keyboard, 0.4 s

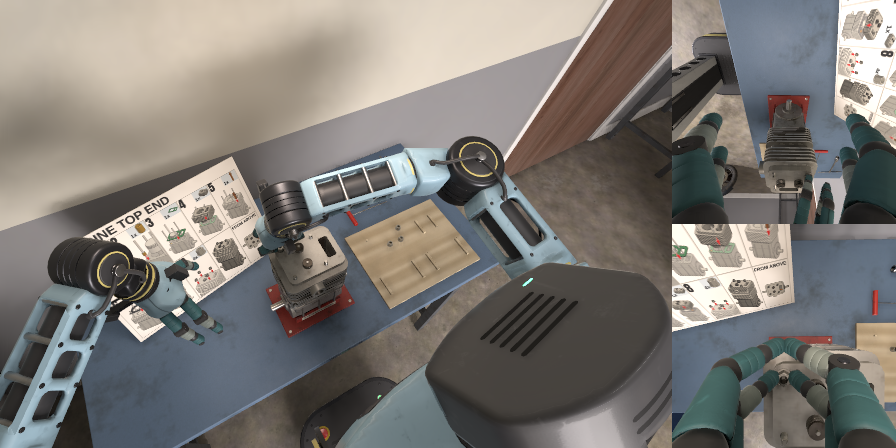R -90 649 374, -17 94 30, 87 0 49, 0, tips 19 -5 130, 19 6 130, -19 12 131, -19 -12 131. L -218 621 223, 27 95 15, -49 0 87, 112, tips 19 66 131, 19 -66 131, -19 -66 131, -19 66 131. Base. Camera 923, 5 84 54, 100 -6 0

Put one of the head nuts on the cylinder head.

R> z24 thumb 0 -19 3 index 0 22 5 middle 0 21 5 ring 0 -21 5
